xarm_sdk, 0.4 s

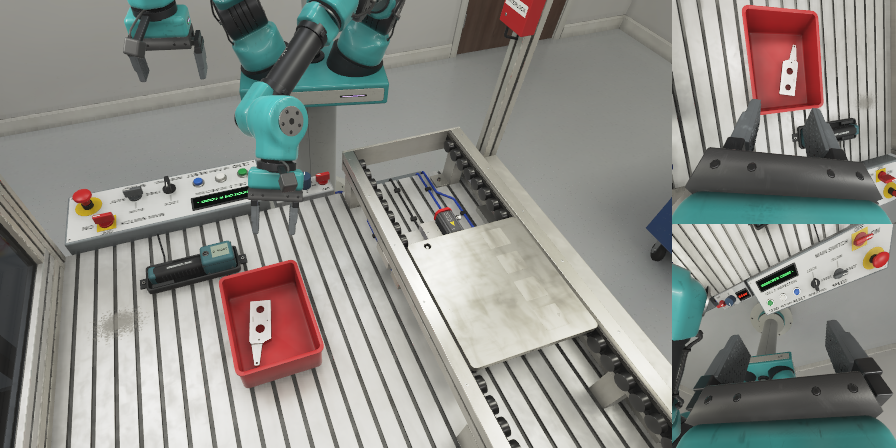R 636 -280 378, 0 0 -100, 0 -100 0, 94. L 862 -119 190, 60 -12 -79, -3 -99 13, 54. Camera 1389 -62 816, -64 7 -77, 10 100 1
right.set_servo_cartesian([636.0, -279.7, 378.4, 180.0, -0.1, 0.0])
right.set_gripper_position(850)
left.set_servo_cartesian([861.7, -118.9, 190.1, 170.8, -36.7, 3.5])
left.set_gripper_position(489)

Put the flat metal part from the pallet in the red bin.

finish()
